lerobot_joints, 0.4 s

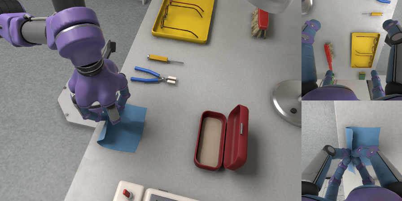R joints 35 27 80 83 -143 78, 651 -463 40, 9 3 -100, 90 -43 7, 6, tips 0 -14 176, 12 0 175, 1 12 175, -12 -2 174. L joints 92 -23 19 125 142 -147, 736 -40 298, 0 0 -100, -42 -91 0, 195, tips 0 110 179, 110 0 179, 0 -110 179, -110 0 179. Camera 952 -718 622, -33 49 -81, 83 55 0
{"right_j1.pos": 34.9, "right_j2.pos": 26.6, "right_j3.pos": 79.6, "right_j4.pos": 83.0, "right_j5.pos": -143.2, "right_j6.pos": 77.9, "right_grip.pos": 3, "right_thumb_x.pos": 0.0, "right_thumb_y.pos": -13.7, "right_thumb_z.pos": 175.8, "right_index_x.pos": 12.1, "right_index_y.pos": 0.5, "right_index_z.pos": 174.8, "right_middle_x.pos": 0.9, "right_middle_y.pos": 12.0, "right_middle_z.pos": 175.0, "right_ring_x.pos": -11.6, "right_ring_y.pos": -1.7, "right_ring_z.pos": 174.4, "left_j1.pos": 91.5, "left_j2.pos": -23.1, "left_j3.pos": 18.7, "left_j4.pos": 124.9, "left_j5.pos": 142.3, "left_j6.pos": -147.2, "left_grip.pos": 100, "left_thumb_x.pos": 0.0, "left_thumb_y.pos": 109.8, "left_thumb_z.pos": 178.8, "left_index_x.pos": 109.9, "left_index_y.pos": 0.0, "left_index_z.pos": 178.8, "left_middle_x.pos": 0.0, "left_middle_y.pos": -109.9, "left_middle_z.pos": 178.8, "left_ring_x.pos": -109.9, "left_ring_y.pos": 0.0, "left_ring_z.pos": 178.8}

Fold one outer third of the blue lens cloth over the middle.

{"right_j1.pos": 38.2, "right_j2.pos": 23.3, "right_j3.pos": 73.7, "right_j4.pos": 76.9, "right_j5.pos": -141.9, "right_j6.pos": 74.7, "right_grip.pos": 0, "right_thumb_x.pos": 0.0, "right_thumb_y.pos": -10.2, "right_thumb_z.pos": 173.7, "right_index_x.pos": 7.4, "right_index_y.pos": 0.1, "right_index_z.pos": 172.3, "right_middle_x.pos": 0.4, "right_middle_y.pos": 6.2, "right_middle_z.pos": 171.8, "right_ring_x.pos": -7.0, "right_ring_y.pos": 0.0, "right_ring_z.pos": 171.8, "left_j1.pos": 91.5, "left_j2.pos": -23.1, "left_j3.pos": 18.8, "left_j4.pos": 124.9, "left_j5.pos": 142.4, "left_j6.pos": -147.3, "left_grip.pos": 100, "left_thumb_x.pos": 0.0, "left_thumb_y.pos": 109.8, "left_thumb_z.pos": 178.8, "left_index_x.pos": 109.9, "left_index_y.pos": 0.0, "left_index_z.pos": 178.8, "left_middle_x.pos": 0.0, "left_middle_y.pos": -109.9, "left_middle_z.pos": 178.8, "left_ring_x.pos": -109.9, "left_ring_y.pos": 0.0, "left_ring_z.pos": 178.8}
